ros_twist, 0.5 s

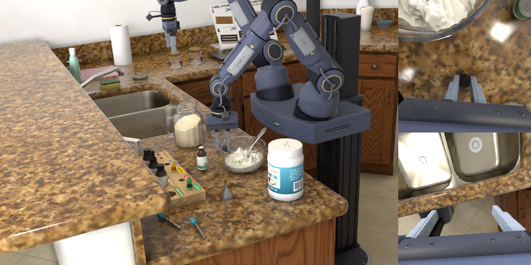R 357 -550 239, 0 0 -100, -17 -99 0, 110. L 454 149 17, 0 0 -100, 93 -36 0, 20. Base. Camera 1157 1656 732, -35 -86 -37, -91 40 -7

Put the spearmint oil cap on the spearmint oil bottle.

right_twist: {linear: {x: 0.000, y: 0.000, z: 0.000}, angular: {x: 0.00, y: 0.00, z: 0.00}}
right_gripper: {position: 0.110}
left_twist: {linear: {x: 0.123, y: 0.098, z: 0.154}, angular: {x: -0.01, y: 0.00, z: 1.00}}
left_gripper: {position: 0.000}
cmd_vel: {linear: {x: 0.000, y: 0.000}, angular: {z: 0.000}}
